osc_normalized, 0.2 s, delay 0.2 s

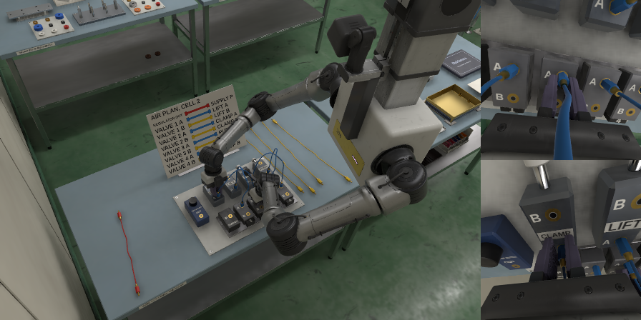R 489 -207 68, -5 24 -97, -96 -29 -2, 15. L 333 -123 67, 7 -27 -96, -96 -29 1, 14. Base. Camera 721 768 1422, -21 -62 -76, -96 27 4

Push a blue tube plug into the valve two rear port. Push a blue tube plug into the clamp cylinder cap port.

[0.001, 0.000, 0.002, 0.000, 0.000, 0.000, 0.50, 0.000, 0.000, 0.000, 0.000, 0.000, 0.000, 0.39, 0.000, 0.000, 0.000]
